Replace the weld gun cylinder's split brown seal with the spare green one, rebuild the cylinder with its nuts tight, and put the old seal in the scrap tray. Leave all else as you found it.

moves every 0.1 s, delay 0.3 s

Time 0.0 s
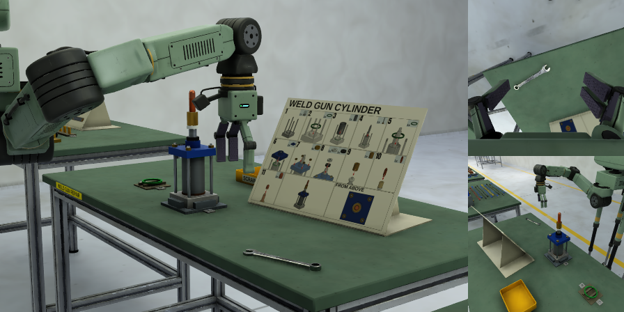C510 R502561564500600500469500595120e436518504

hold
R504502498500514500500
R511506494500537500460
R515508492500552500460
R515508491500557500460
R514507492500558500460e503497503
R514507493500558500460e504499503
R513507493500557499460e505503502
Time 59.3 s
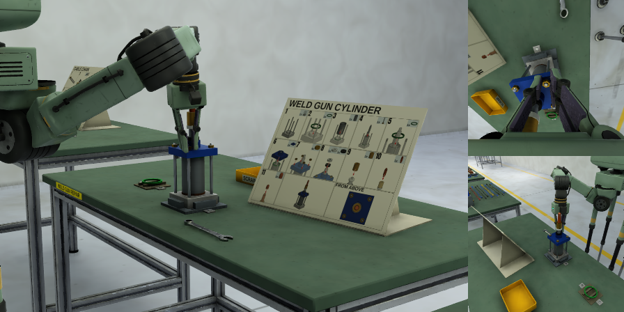C510 R473562651503599514406507467014e467509552

R502499502499456493497e512522504
R502499502499446492506
R502499503499444492500
R501499503499443491500
R501500503499443491500
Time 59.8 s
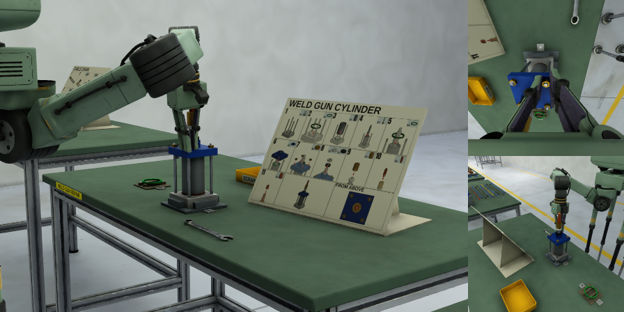C510 R474562651503599514422511439013e470514553

R500500503499442491500
R499500503498443492500e510522510
R499500502498444492500e507516508
R498500502499446492510e501502502
R499500501500467495506
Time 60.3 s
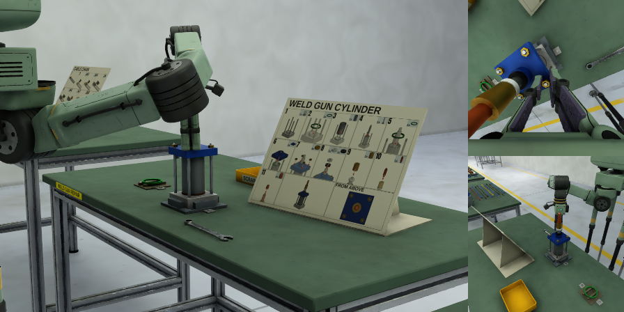C510 R474562652503599515515514402013e475525556

R499500500500487498500
hold
hold
hold
R501500500500504501500
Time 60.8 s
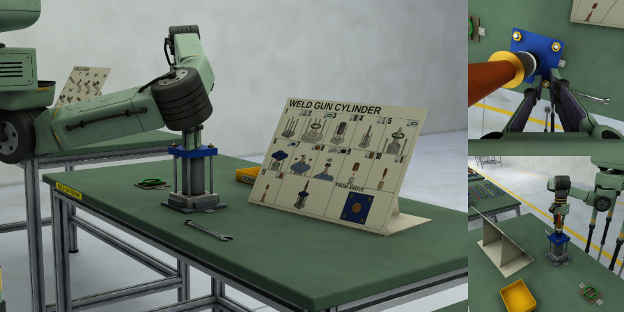C510 R474561653503599515576507436013e477528558

R501501499500523504500
R502501498501544507500
R502500497501555508500
R501500497502557508500
R500500498502558508500
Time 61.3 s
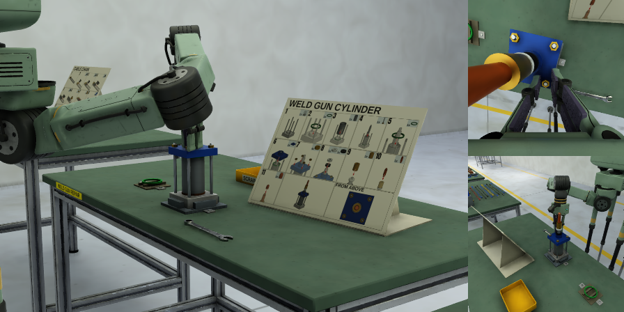C510 R474562653502599514567509427019e476527558

R499500497502558508500e491483495
R499500497501556508500e497495497
R499500497502556509500
R498500498502557509500
R498500498501553508491e488479497
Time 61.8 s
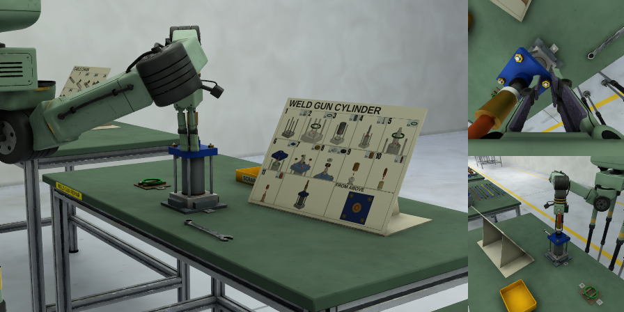C510 R474562652503599515470515406019e471516554

R499500499501534505500
hold
R500500500
hold
hold
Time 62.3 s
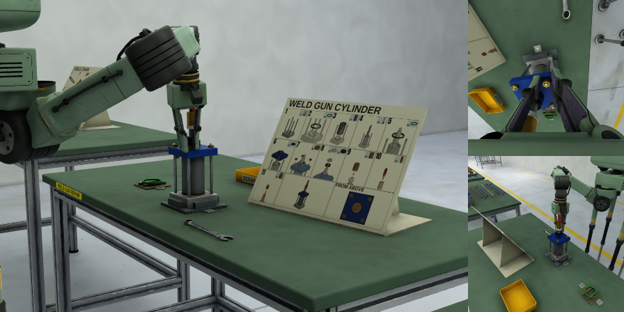C510 R474562651503599515406508466019e467509552

hold
hold
R501500500500497499497
R502500501499478496497
R502500502499456493497
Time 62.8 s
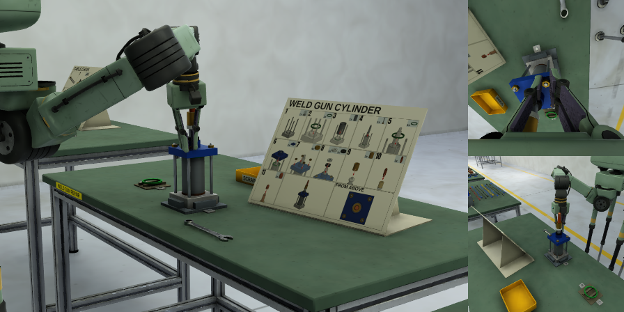C510 R473562651502599515406507467013e467509552

R502500502499445492506
R502500503499443492500e514526506
R501500503498443491500
R501500503499444491500
R500500503499443492500
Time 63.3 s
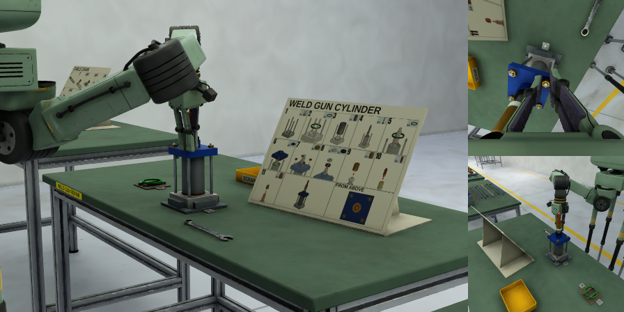C510 R474562651502599515444514418013e470515553

R499500503499442492500
R498500502499444492500
R498500502499448492510e502504503
R499500501499467495506
R500500500499487498500
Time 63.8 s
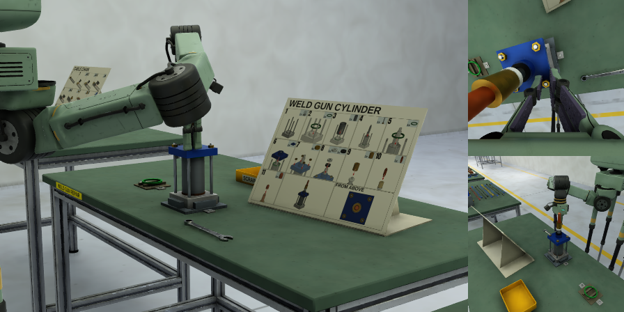C510 R474561653503599515545512411013e476526557

R500500500
R500500500500504501500
R500500499501524503500
R501500498502544506500
R501500497502555508500
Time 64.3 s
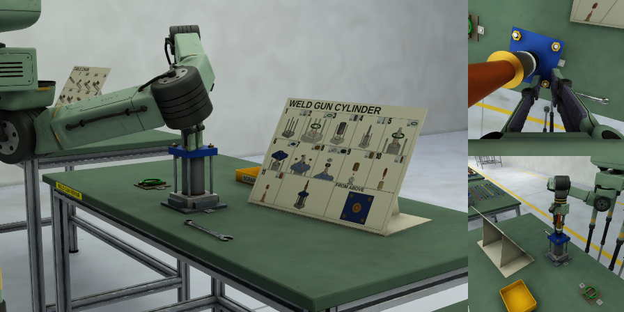C510 R474561653503599514576507436019e476527558

R501500497502557509500
R501500497502557509500
R500501497501557509500e493487495
R499501497501557508500e496494497
R499501498502556508500
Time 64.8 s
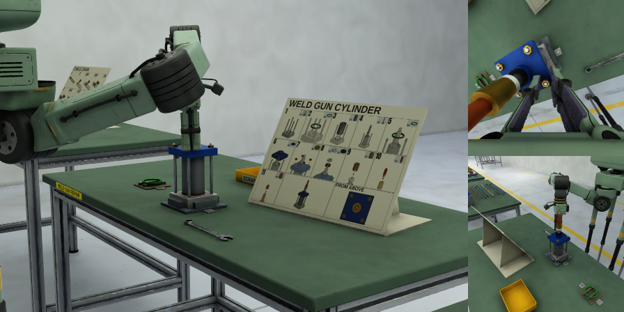C510 R474561652503599515503515401019e473519555

R498500498502557508500e495492496
R498499498501552508500e498496498
R499500500501533505500
R500500500500513502500
hold
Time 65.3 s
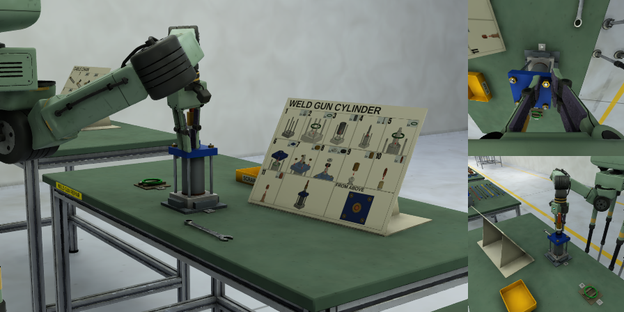C510 R474562651503599515415510449019e469513552

hold
R500501500500499500491
hold
R500500500
hold
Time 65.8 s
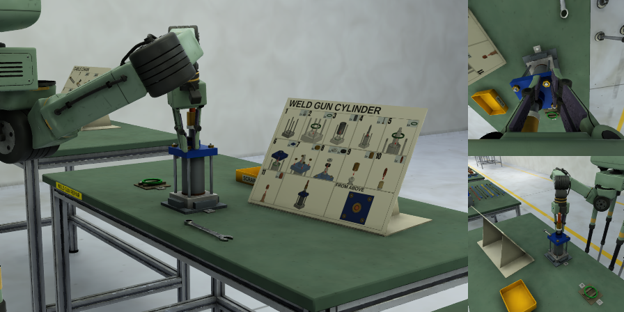C510 R474562651503599514406507467019e469512553

hold
hold
R501499500500497499500
R502499501500478496497
R502499501499456493497e511521504
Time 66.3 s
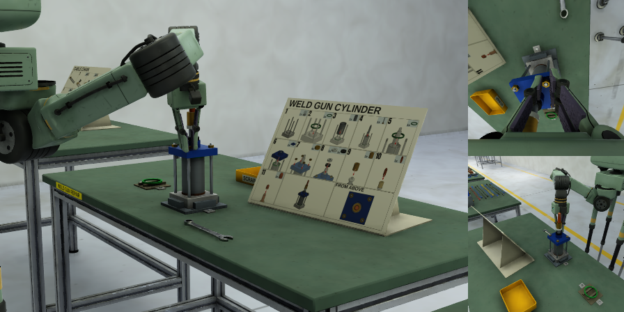C510 R473562651502599514406507467013e469512553

R503499502499445492506
R502499503499444492500
R501500503499443491500
R501500503499442491500
R500500503499443492500e509521509
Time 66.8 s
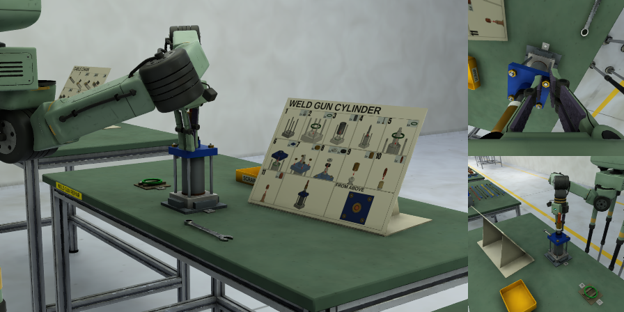C510 R474562651502599514444513418013e472519554

R499500503498443492500e505510506
R498500502498443491500e502503504
R498500502499448492510
R499500501499467496506
R500500500500487499500
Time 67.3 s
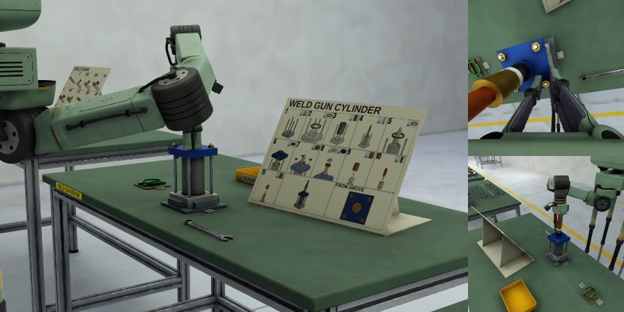C510 R474561653503599514545511411013e476528558

hold
R500500500500504500500
R500501499500523503500
R501501498501544507500
R501500497502554508500
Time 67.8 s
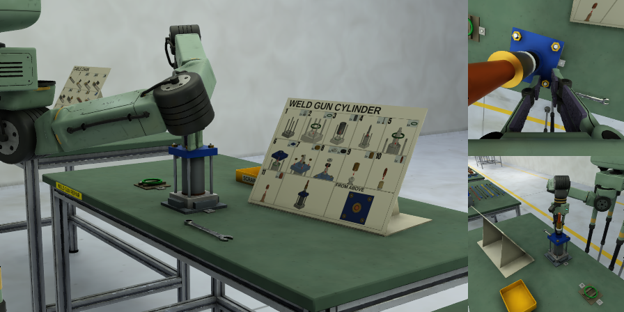C510 R474561653503599515576508435019e477530559

R501500497502556508500
R500500497502557508500
R500500498502557508500
R499500498502557509500e490481494
R499500497502556509500e496494496
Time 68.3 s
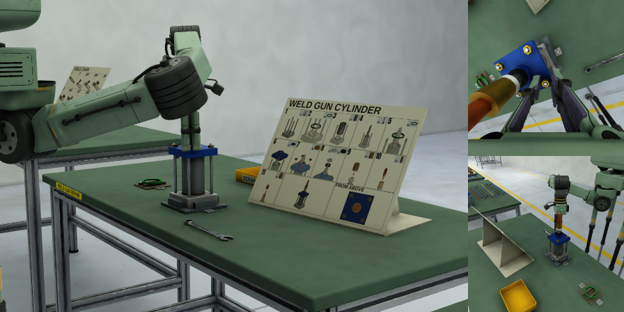C510 R474562652503599515502515401019e474523556

R498500497501557509500e496494496
R498501498501552508491
R499500499501533504500
hold
R500500500500502500500
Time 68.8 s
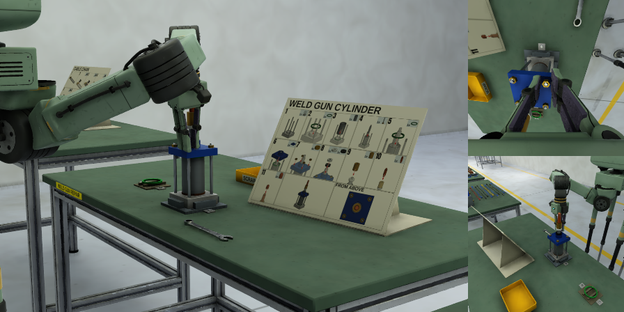C510 R474562651502599514415510449019e470515553

hold
hold
R501500501500496500497
R501499502500477497497e508514503
R502499502499456494497
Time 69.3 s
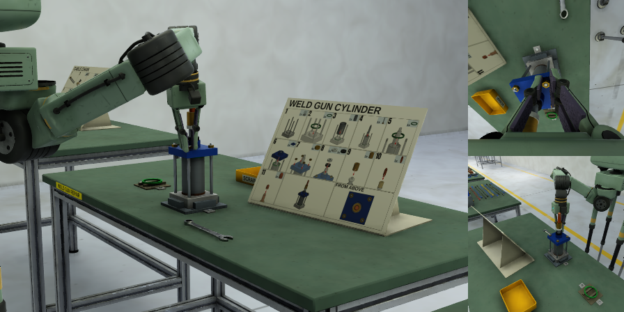C510 R473562651503599514406508467013e468511552

R502499503499445492506
R502499503499443491500
R501500503499444491500
R500500503499443492500e511525509
R499500503499443492500
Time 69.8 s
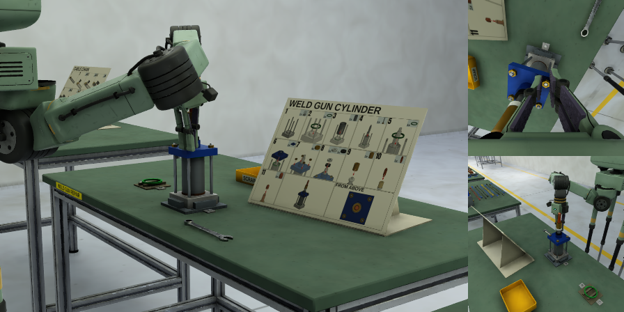C510 R474561651502599514444513418013e472518554

R499500503499443492500e507517507
R498500502498444492500e502502504
R498500502498447492510
R498500501499466495506
R500500500500488499500
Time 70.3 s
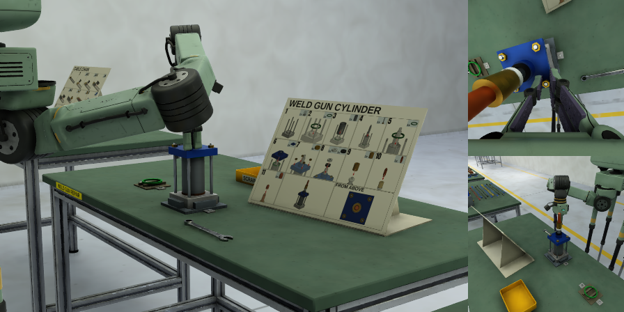C510 R474561653503599515544512411013e477528558

hold
R500500500500504500500
R500501499501523503500
R501501498501544506500
R502500497502555508500
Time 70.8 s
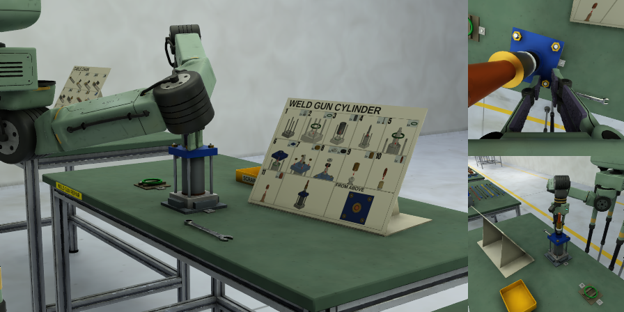C510 R474561653503599514576507435019e477530559

R502499497502557509500
R500500497502556509500
R500500497502557508500
R499501497501557508500e493487495
R498500498501556509500e497495497
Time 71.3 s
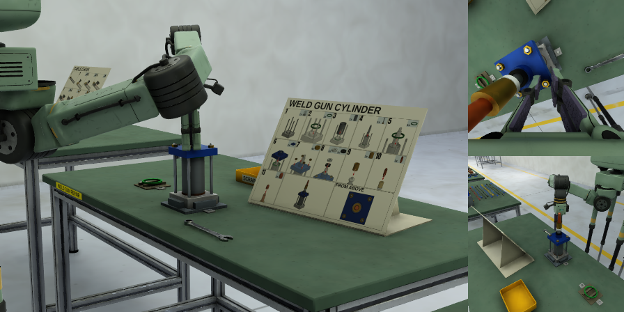C510 R474561652503599515502515401019e474522556

R498500499502556509500
R498500498502553507500e490483495
R498500498501534505500
hold
hold
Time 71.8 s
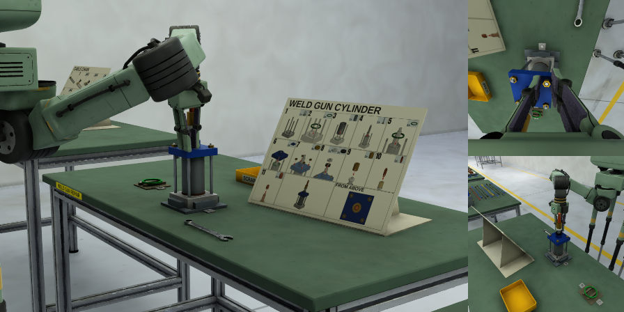C510 R474561651503599515414510449019e470514553

hold
R500500500500500500491
hold
hold
hold
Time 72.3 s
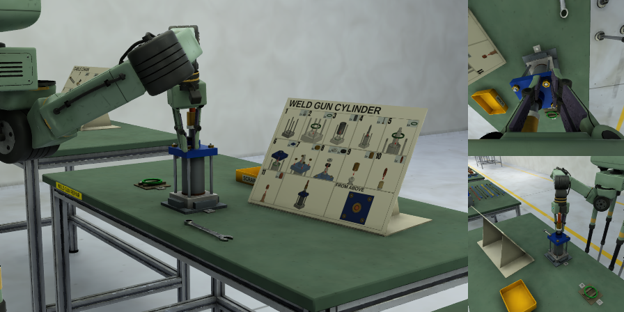C510 R473561651502599515406507467019e468511552

R501500501500496499500
R501499501499477496500
R502499502499456493497
R502499503499445492506
R502499503499444492500
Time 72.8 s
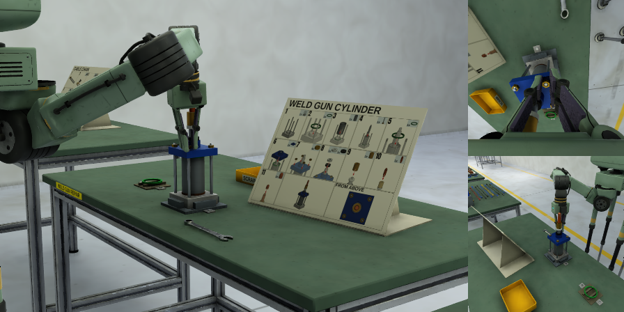C510 R473562651502599514408508462013e468511552

R501500503499444491500e512525508
R500500503499442491500
R500500503499443492500
R499500503498443492500
R498500502498444492500e503505505
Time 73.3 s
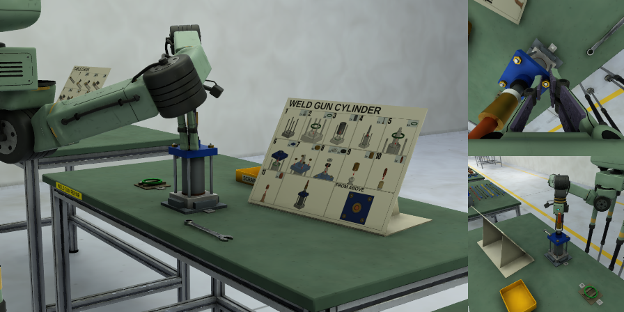C510 R474561652503599514483515403013e474522555

R498500502499448493510e501502501
R499500501500467495506
R500500500500487498500
hold
R500500500500504501500
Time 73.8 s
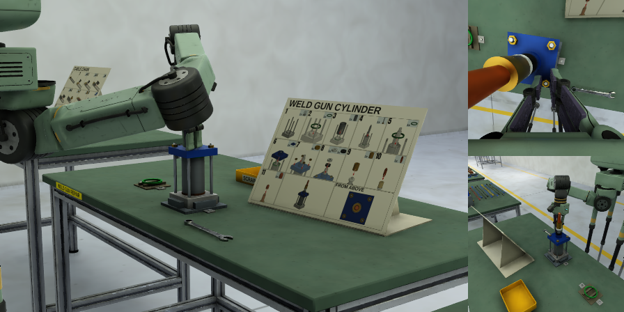C510 R474561653503599514573508432018e477528559

R501500499501523503500
R501500498501544506500
R501500498501554508500
R501500498502557509500
R501501497502556508500
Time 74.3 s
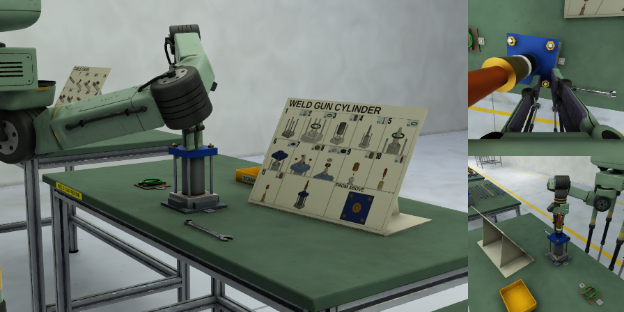C510 R474561653503599515561510421019e476527558

R500500496502557508500
R499500497502557508500e496495495
R498500497502558509500
R498501498502558509500e493488496
R498500498501553508491
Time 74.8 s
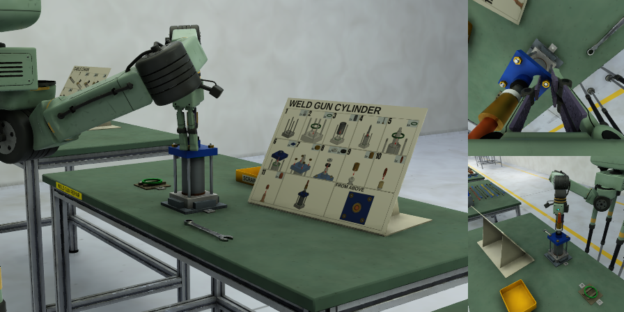C510 R474561652503599514462515409019e471516554

R498500499501534505500
R500500500500513502500
hold
R501500501500496500500
R501500501500476496500
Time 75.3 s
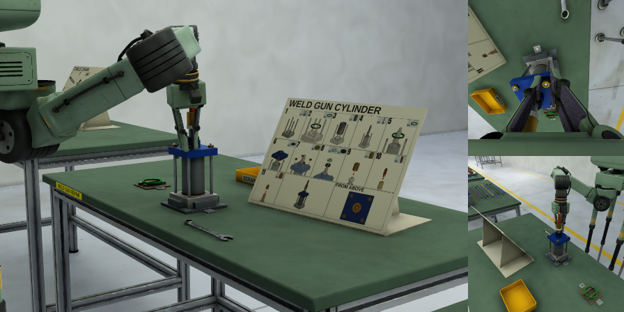C510 R473561651503599514406508467014e467510552

R502499502500455493497
R502499503499445492506e514526506
R502499503498443492500
R501500503499443491500
R500500503499443491500
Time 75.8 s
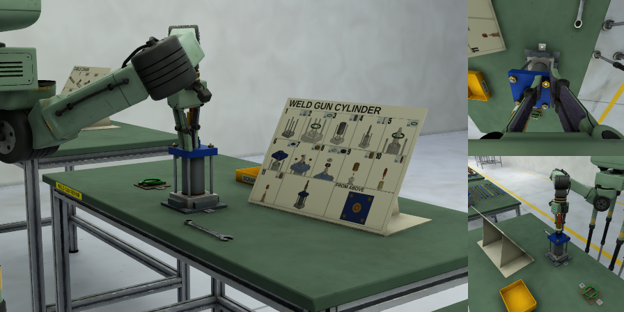C510 R474561651503599515428512432013e469513553

R500500503499443492500
R499500503498442492500
R498500502498443492500e504508505
R498500502499447492510e502504504
R499500501499465495506
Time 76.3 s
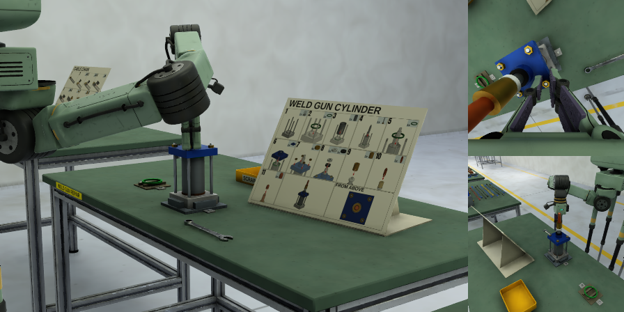C510 R474561653503599514525513404013e475525557

hold
R500500500500498500500
R500500500500504501500
R500500499501523503500
R501501498501544506500
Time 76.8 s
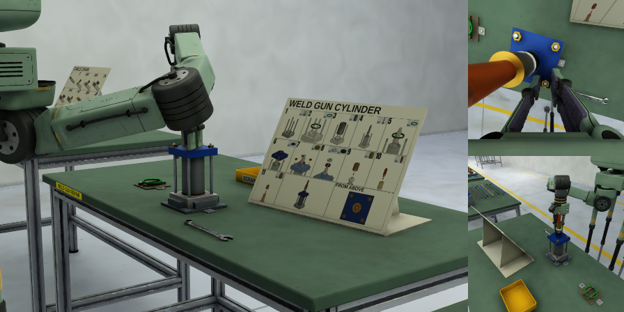C510 R474561653503599514576507436019e477528559

R501500497502555508500
R501500497502558509500
R501500497502557509500
R500500497502556508500
R499500497501557508500e495492495
